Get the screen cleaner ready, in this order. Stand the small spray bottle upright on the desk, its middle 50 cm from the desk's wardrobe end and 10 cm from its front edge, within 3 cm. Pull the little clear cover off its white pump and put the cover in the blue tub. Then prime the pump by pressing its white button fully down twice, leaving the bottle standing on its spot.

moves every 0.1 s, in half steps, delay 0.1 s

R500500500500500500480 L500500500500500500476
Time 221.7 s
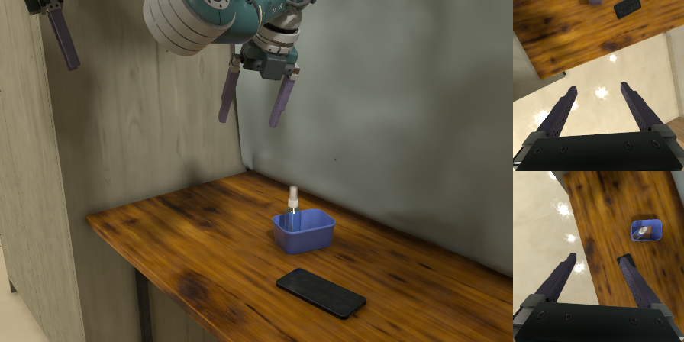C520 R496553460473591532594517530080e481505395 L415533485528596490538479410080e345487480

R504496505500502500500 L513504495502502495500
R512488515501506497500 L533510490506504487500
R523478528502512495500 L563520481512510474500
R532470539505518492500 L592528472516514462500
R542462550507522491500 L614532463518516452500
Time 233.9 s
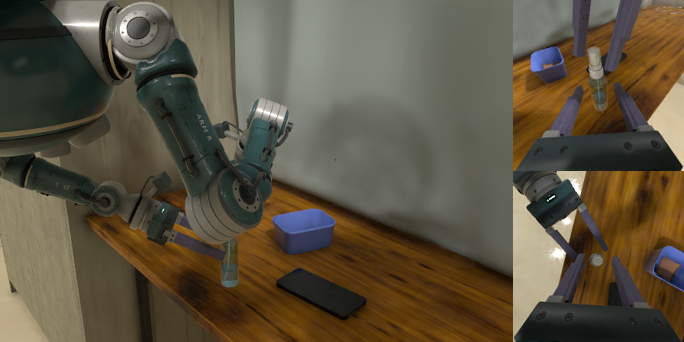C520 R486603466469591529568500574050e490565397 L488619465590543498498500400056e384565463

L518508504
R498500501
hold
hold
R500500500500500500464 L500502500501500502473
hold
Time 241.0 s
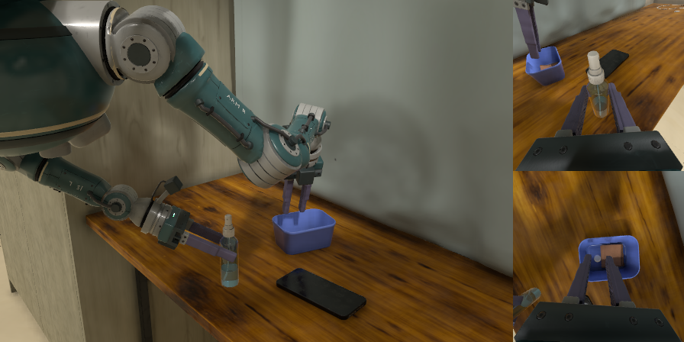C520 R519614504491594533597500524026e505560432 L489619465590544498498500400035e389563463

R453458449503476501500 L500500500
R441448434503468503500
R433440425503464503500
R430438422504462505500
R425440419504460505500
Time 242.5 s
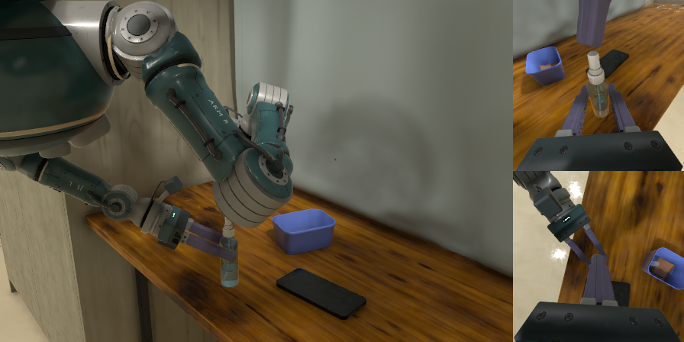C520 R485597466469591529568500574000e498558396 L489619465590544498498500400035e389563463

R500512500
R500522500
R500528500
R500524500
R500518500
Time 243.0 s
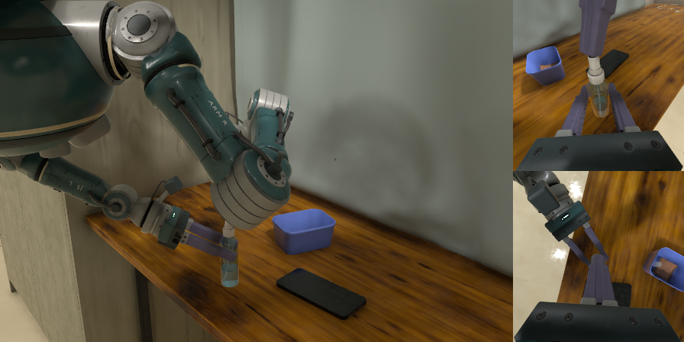C520 R485600466468590529568500574000e497559395 L489619465590544498498500400035e389563463

R499516498499500498500
hold
hold
R497498499
R497484499
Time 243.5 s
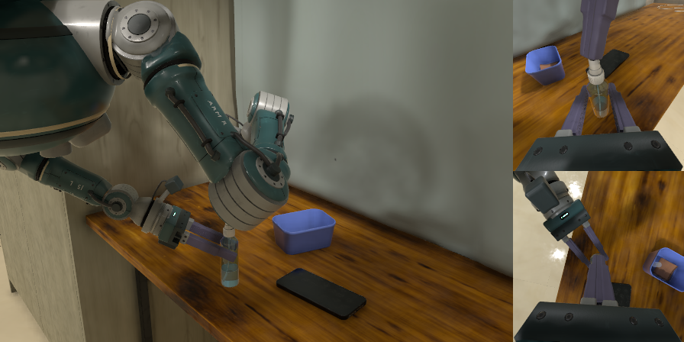C520 R486600466469590529567500574000e497559395 L489619465590544498498500400035e389563463

R498482501
hold
hold
hold
R502508499
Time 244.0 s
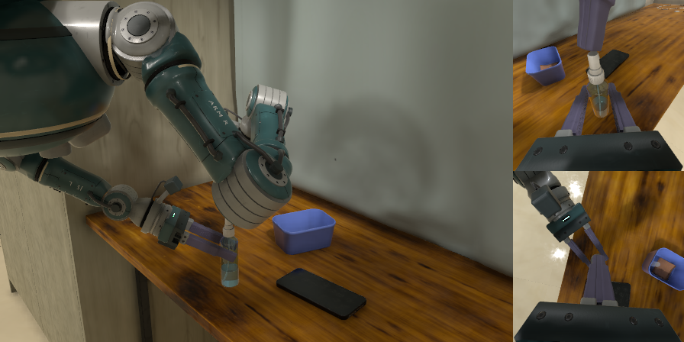C520 R485598466469591529568500574000e498558396 L489619465590544498498500400035e389563463

R502516499
R500522500
R498522501
R497518499
hold
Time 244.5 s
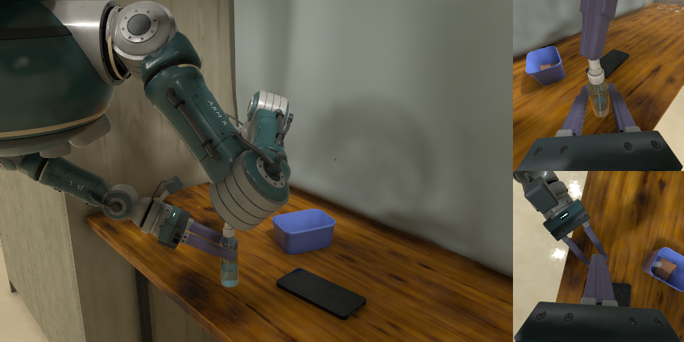C520 R486600466469590529567499574000e497559395 L489619465590544498498500400035e389563463

hold
R497484499
R497460499
R497462499
R500482500
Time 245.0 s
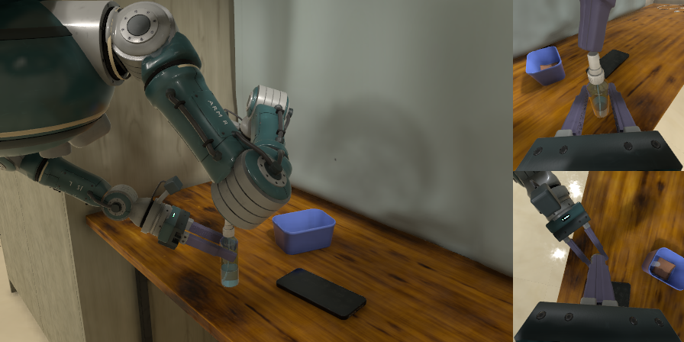C520 R485596466469591529568500574000e499558396 L489619465590544498498500400035e389563463

hold
hold
hold
R515494494500500500540 L500500500500500500535
R534488487500500500540
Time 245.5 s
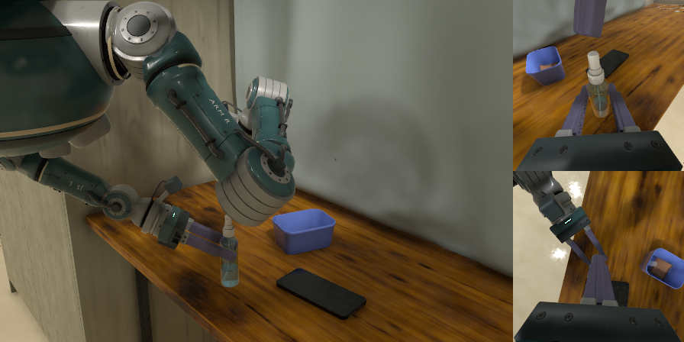C520 R486594466469591529568500574000e499558396 L489619465590544498498500400035e389563463

R554482478500500500540
R567478473500500500540
R575476467500500500540e517472483
R575478467500500500540e523460481 L497500499
R565480474500500500535e520464486 L482494498
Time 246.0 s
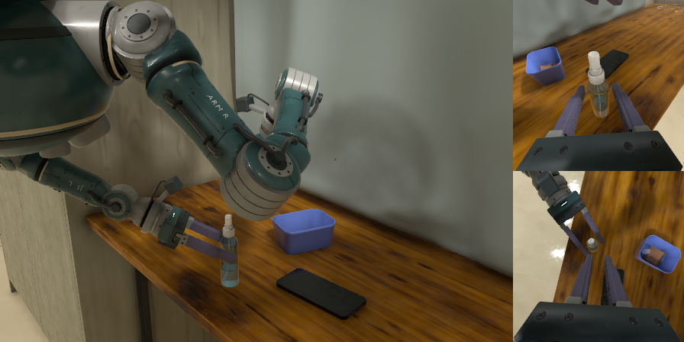C520 R502589459469590529568500574035e502552392 L489619465590544498498500400063e388564463

R546486481 L461482500
R524494489 L434470501
L416458504
L407454503
R499500503 L409454502
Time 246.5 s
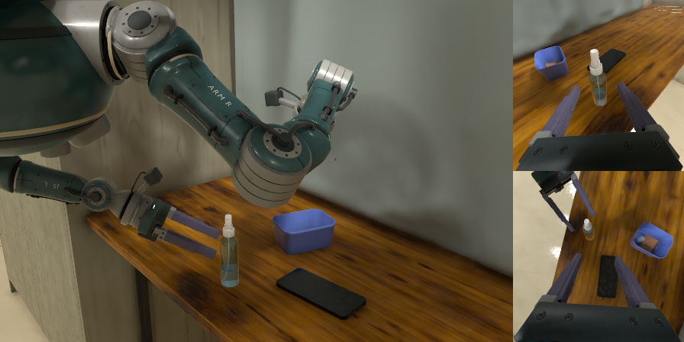C520 R508587456468590529568500574061e504549391 L476613466590544499498500400070e366570460

L425462500
L446472499
L471484498
hold
hold
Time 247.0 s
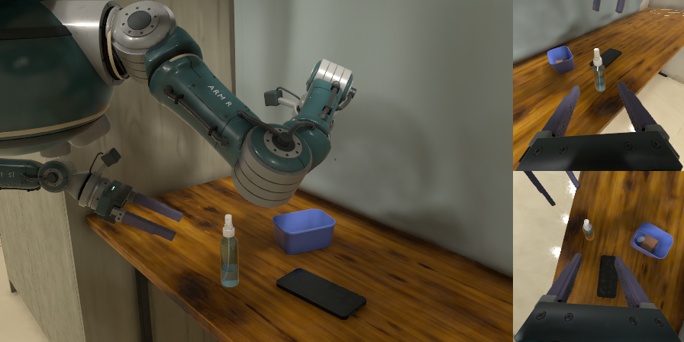C520 R508587457469590529568500574061e504549392 L461606466590544499498500400070e353569460

hold
hold
hold
hold
hold
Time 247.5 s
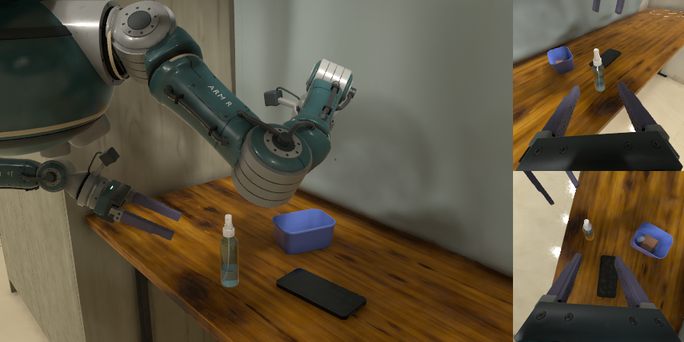C520 R508587457469590529568500574061e504549392 L461606466590544498498500400070e353569460

hold
hold
hold
hold
hold
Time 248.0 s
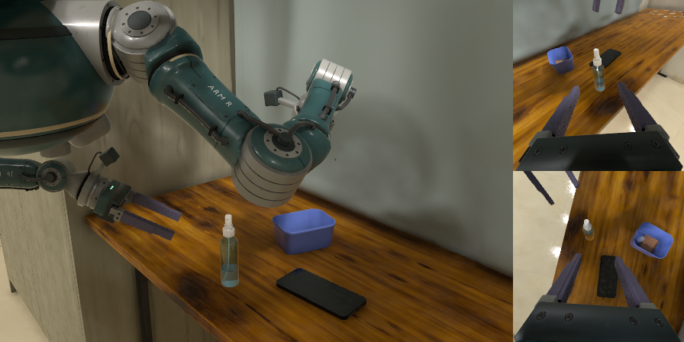C520 R508587457469590529568500574061e504549392 L461606466590544498498500400070e353569460

done
